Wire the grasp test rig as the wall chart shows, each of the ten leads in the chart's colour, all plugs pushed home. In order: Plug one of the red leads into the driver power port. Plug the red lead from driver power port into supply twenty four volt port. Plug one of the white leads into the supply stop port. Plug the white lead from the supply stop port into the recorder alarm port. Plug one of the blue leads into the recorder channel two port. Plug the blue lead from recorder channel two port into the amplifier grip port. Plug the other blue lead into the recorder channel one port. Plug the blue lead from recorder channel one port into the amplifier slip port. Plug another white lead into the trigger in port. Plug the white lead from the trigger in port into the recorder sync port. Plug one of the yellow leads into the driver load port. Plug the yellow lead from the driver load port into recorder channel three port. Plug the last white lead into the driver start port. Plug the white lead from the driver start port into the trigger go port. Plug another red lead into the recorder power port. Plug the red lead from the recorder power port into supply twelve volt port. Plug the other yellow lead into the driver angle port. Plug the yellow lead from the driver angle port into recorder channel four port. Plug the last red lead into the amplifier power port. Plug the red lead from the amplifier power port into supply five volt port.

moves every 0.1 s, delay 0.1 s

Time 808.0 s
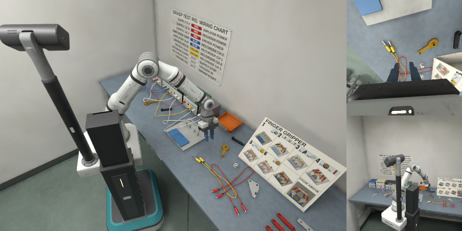C543 R558718425514594469592500540027e475606443

R503506462500529500500
R503507462500529500500
R502509463499529500500
R502510463499529500500
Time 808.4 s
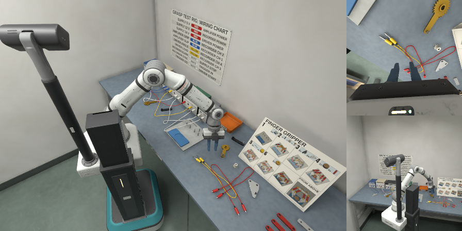C543 R559721410501594467600500502027e482612437

R502511464500530500500
R502512464500530500500
R503513465499529500500
R503513465499529500500
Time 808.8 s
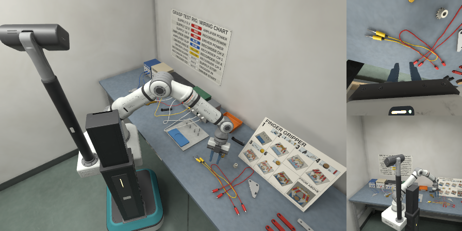C543 R560726392483594470588501453027e491621428

R503513466500529499500
R503514466500529499500
R502513467500527500500
R503513469500525500500
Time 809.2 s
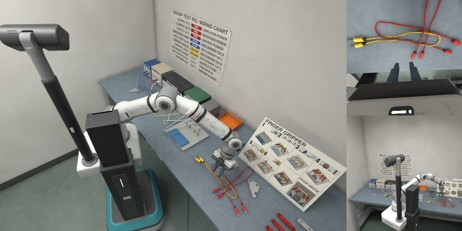C543 R561732377473594480559500419027e497634417

R503511471499519500500
R502509475499513500500
R501505486500507500500
hold
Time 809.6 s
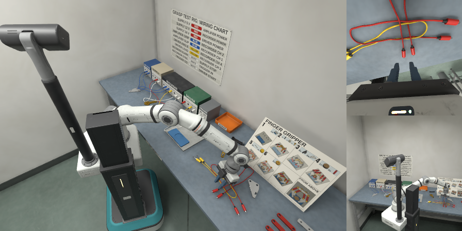C543 R562736366468594487537500407027e501646407

hold
hold
hold
R499513502
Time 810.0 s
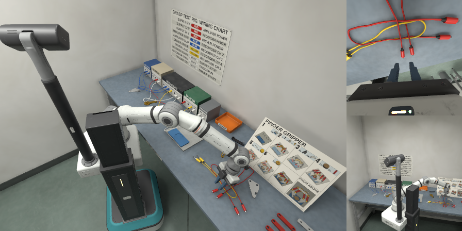C543 R562737365468594488535500406027e501647406

R498526503500501500500
R498530503500502500500
R499527502
R499521502
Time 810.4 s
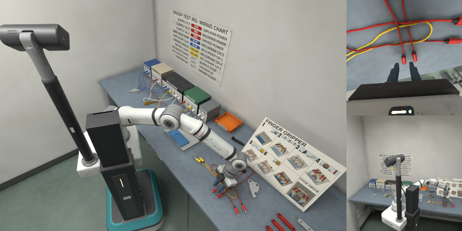C543 R561747366468594489534500406027e503651406

R500515501
R500509500
R500506500
hold
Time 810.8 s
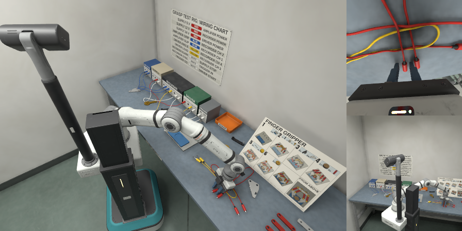C543 R561753366468594489534500406027e504655406

hold
R500502500500501500472
hold
hold
hold
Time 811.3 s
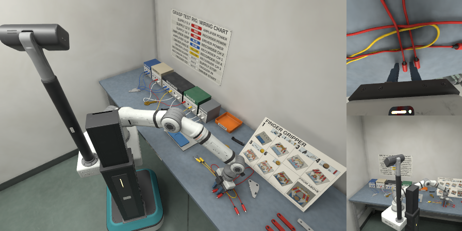C543 R561753366468594489533500406027e504655405

hold
hold
hold
hold
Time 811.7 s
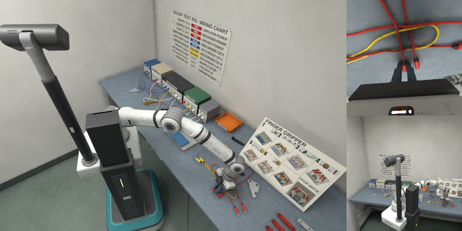C543 R561753366468594489533500406012e504655405

hold
R500484500500498500500
R500466500500496500500
R503449501499488500500
R505442501500478500500
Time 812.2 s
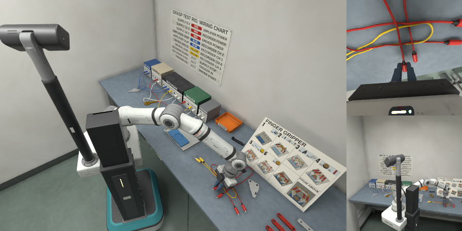C543 R561743366469594487538500407012e503651406

R509438501500472500500
R511439502500470500500
R514440503500470501500
R516440504500469501500
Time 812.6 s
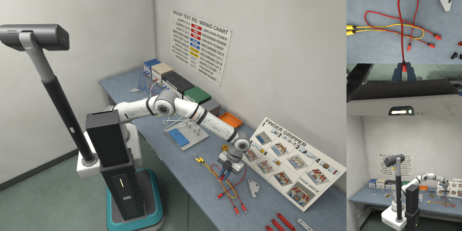C543 R565720366476594477569500427012e497635412

R518440504500469500500
R519441505500469500500
R521442506499469499500
R521443506498470498500
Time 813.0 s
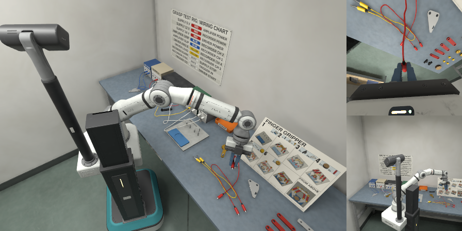C543 R574691369491594468596500473012e492626417

R520442506497470496500
R519443506496470494500
R516443506494471492500
R514444506493471490500
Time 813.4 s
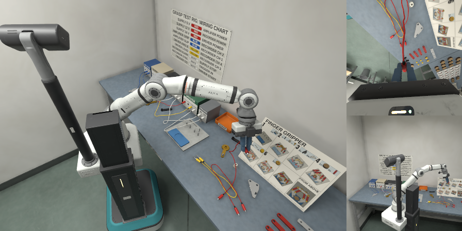C543 R583665371514592463598493518012e487619420

R512445506491472489500
R511445505490473489500
R509445504488474489500
R507447504487475489500
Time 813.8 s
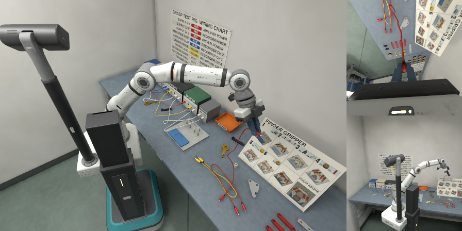C543 R588641374544582463580484558012e476609423

R504455503489479491500
R503464502490484494500
R503471501491487495500
R502474502492489495500
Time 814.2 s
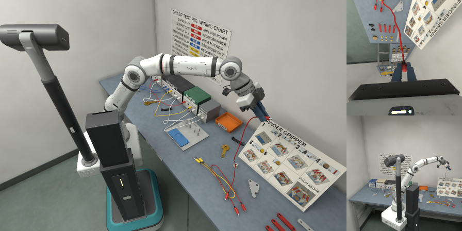C543 R589624375562571465559487580012e467602425

R500473502492490495500
R500472501492490495500
R500468501493491495500
R500465501493493494500
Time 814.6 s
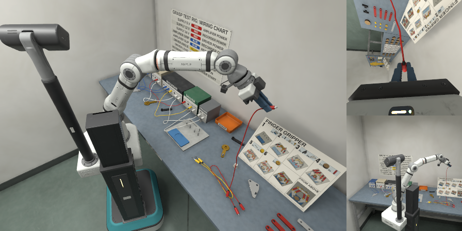C543 R590611375573560469543495590012e463600425

R500465501495496494500
R500468501497499495500
R500481500499500497500
hold
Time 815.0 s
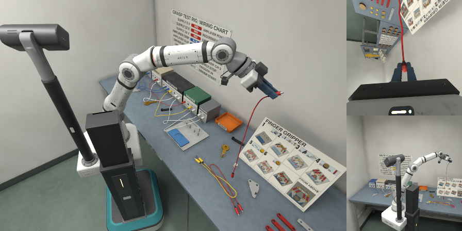C543 R590597375579553469538498592012e462599425

hold
hold
hold
hold
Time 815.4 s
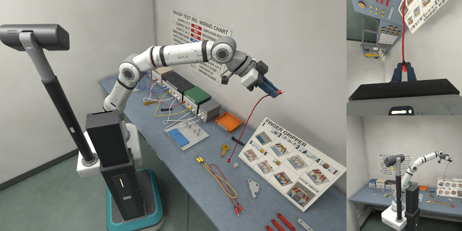C543 R590596375579552469538497592012e462599425

hold
hold
hold
hold
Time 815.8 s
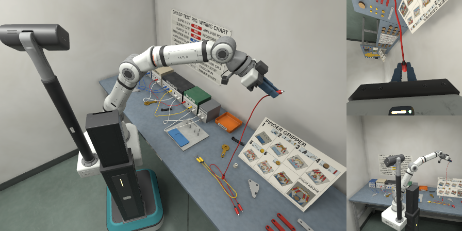C543 R590596375579552469538497592012e462599425

hold
hold
hold
hold
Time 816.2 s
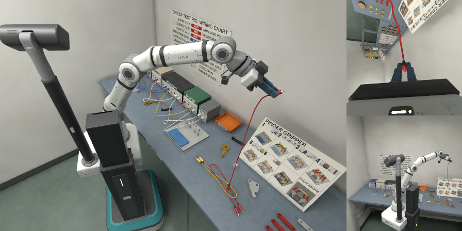C543 R590596375579552469538497592012e462599425

hold
hold
hold
hold
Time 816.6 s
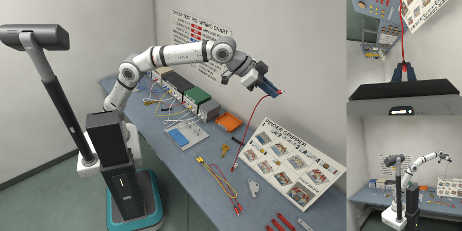C543 R590596375579552469538497592012e462599425

hold
hold
hold
hold
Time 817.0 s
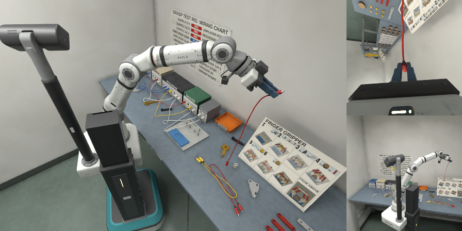C543 R590596375579552469538497592012e462599425

hold
hold
hold
hold
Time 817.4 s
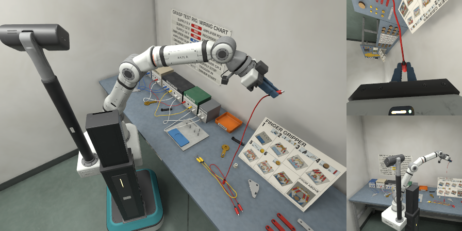C543 R590596375579552469538497592012e462599425

hold
hold
hold
hold
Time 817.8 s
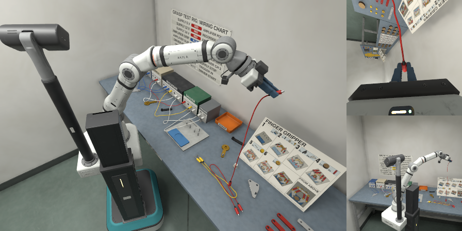C543 R590596375579552469538497592012e462599425

hold
hold
hold
hold
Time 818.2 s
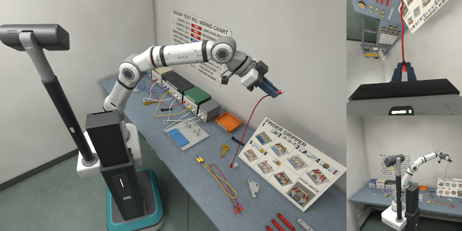C543 R590596375579552469538497592012e462599425

hold
hold
hold
hold
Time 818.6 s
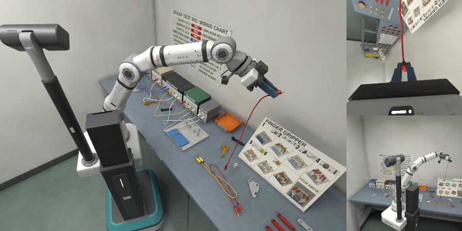C543 R590596375579552469538497592012e462599425

hold
hold
hold
hold
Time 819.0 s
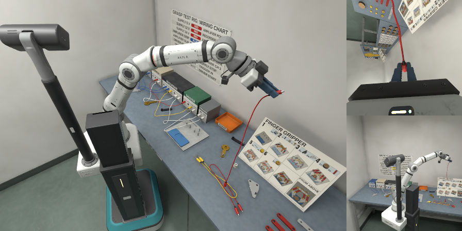C543 R590596375579552469538497592012e462599425

hold
hold
hold
hold
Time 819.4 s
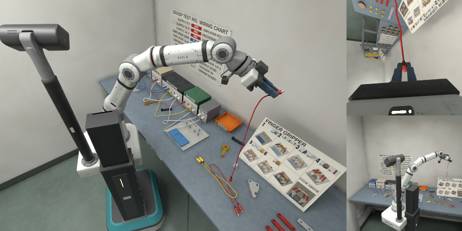C543 R590596375579552469538497592012e462599425

hold
hold
hold
hold
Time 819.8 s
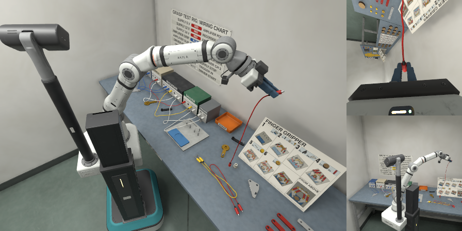C543 R590596375579552469538497592012e462599425

hold
hold
hold
hold
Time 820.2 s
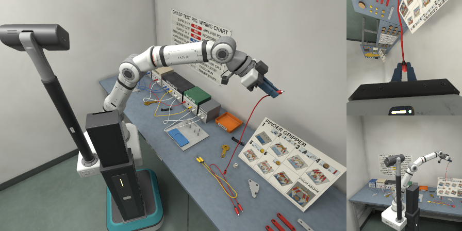C543 R590596375579552469538497592012e462599425

hold
hold
hold
hold
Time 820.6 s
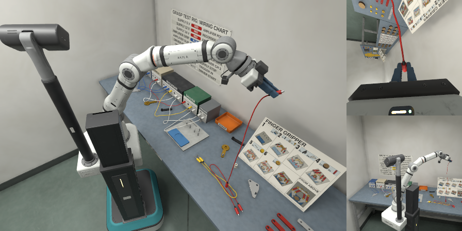C543 R590596375579552469538497592012e462599425

hold
hold
hold
hold
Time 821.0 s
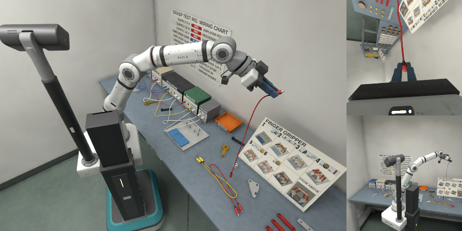C543 R590596375579552469538497592012e462599425

hold
hold
hold
hold
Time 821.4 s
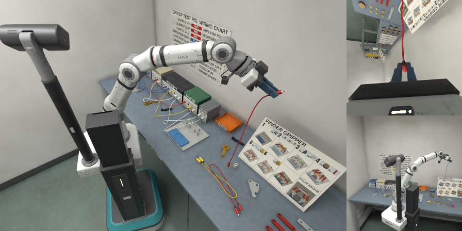C543 R590596375579552469538497592012e462599425

hold
hold
hold
hold
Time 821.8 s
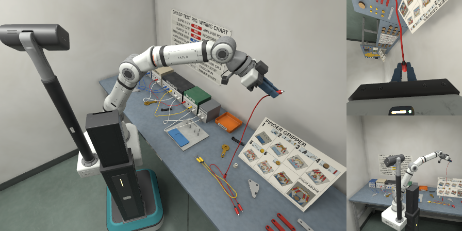C543 R590596375579552469538497592012e462599425

hold
hold
hold
hold
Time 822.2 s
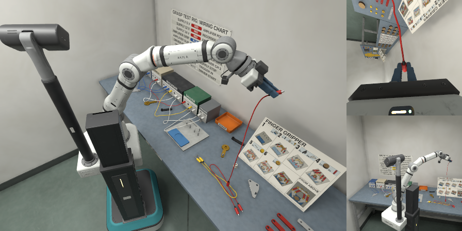C543 R590596375579552469538497592012e462599425

hold
hold
hold
hold
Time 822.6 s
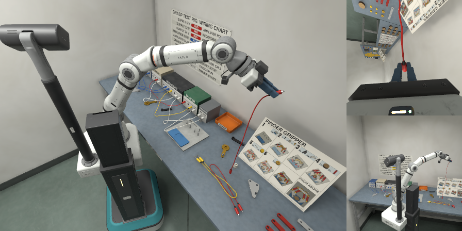C543 R590596375579552469538497592012e462599425

hold
hold
hold
hold
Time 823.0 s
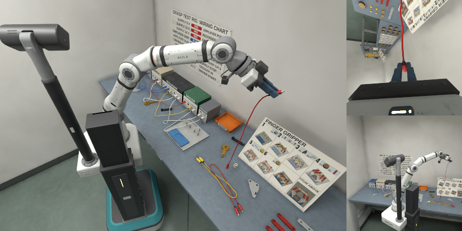C543 R590596375579552469538497592012e462599425

hold
hold
hold
hold
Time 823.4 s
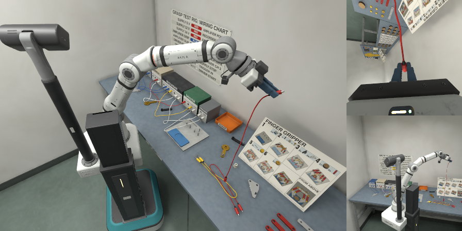C543 R590596375579552469538497592012e462599425

hold
hold
hold
hold
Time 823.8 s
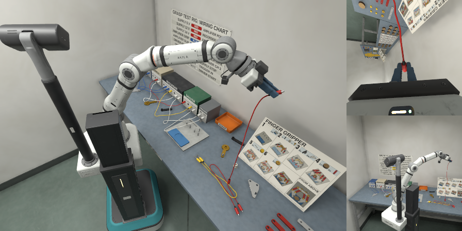C543 R590596375579552469538497592012e462599425

hold
hold
hold
hold
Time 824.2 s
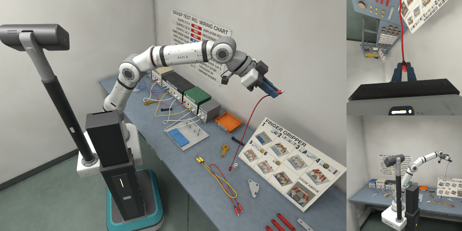C543 R590596375579552469538497592012e462599425

hold
hold
hold
hold
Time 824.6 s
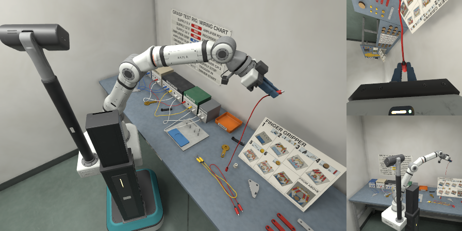C543 R590596375579552469538497592012e462599425

hold
hold
hold
hold
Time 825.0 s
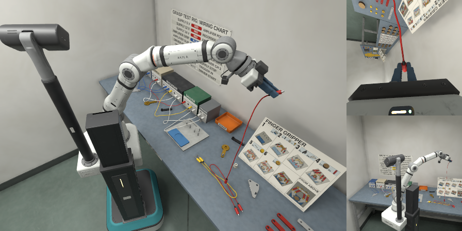C543 R590596375579552469538497592012e462599425

hold
hold
hold
hold
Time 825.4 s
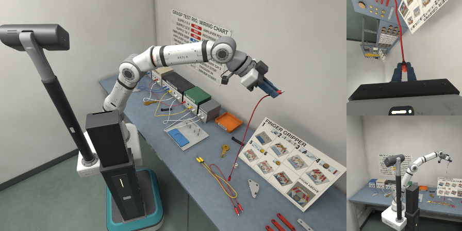C543 R590596375579552469538497592012e462599425

hold
hold
hold
hold
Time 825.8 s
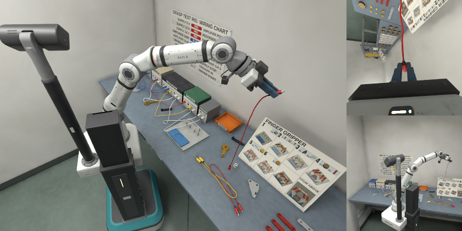C543 R590596375579552469538497592012e462599425

hold
hold
hold
hold
